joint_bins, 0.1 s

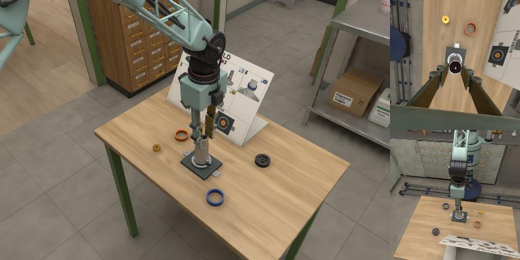R joints -1 48 86 -1 45 -89, 919 11 153, 2 -1 -100, 100 1 2, 43. Torso joints 221. Camera 354 -473 897, 53 49 -69, 68 -73 0

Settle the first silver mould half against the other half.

128 128 128 128 128 128 54 128
